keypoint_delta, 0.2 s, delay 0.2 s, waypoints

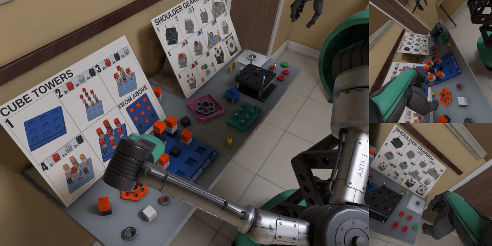R 415 485 987, -7 100 7, -74 -10 66, 40, tips 15 19 124, 21 74 125, 4 74 125, -12 75 122, -27 77 109. L -79 545 388, -22 97 13, -32 5 -95, 22, tips 15 -21 124, 15 -73 125, 6 -44 74, -10 -40 66, -22 -39 59. Camera 1519, 1 71 70, 100 -1 0

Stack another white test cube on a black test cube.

R500500500496499503503500497t500500500i500500500m500500500r500500500l500500500 L499564476487494526504497507t500500500i500501500m500500500r500499500l500500499
